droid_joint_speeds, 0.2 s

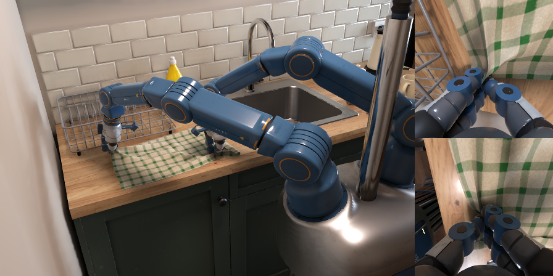R joints -56 71 -24 69 9 57 39, 442 223 937, 2 0 -100, 100 0 2, 0, tips 0 -5 116, 18 6 119, -16 7 119. L joints 33 57 6 40 -26 57 -26, 604 560 953, 25 17 -95, -97 5 -24, 0, tips 0 7 117, 17 -9 120, -18 -5 118. Torso joints 192. Camera -603 672 1604, 81 -33 -48, -39 -92 -5

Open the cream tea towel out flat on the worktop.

[0.01, -0.07, -0.02, -0.13, -0.03, 0.19, 0.00, 1.00, 0.000, 0.000, 0.000, 0.000, 0.000, 0.000, 0.000, 0.000, 0.000, 0.00, -0.01, 0.00, 0.01, 0.00, -0.01, 0.00, 1.00, 0.000, 0.000, 0.000, 0.000, 0.000, 0.000, 0.000, 0.000, 0.000, 0.000]
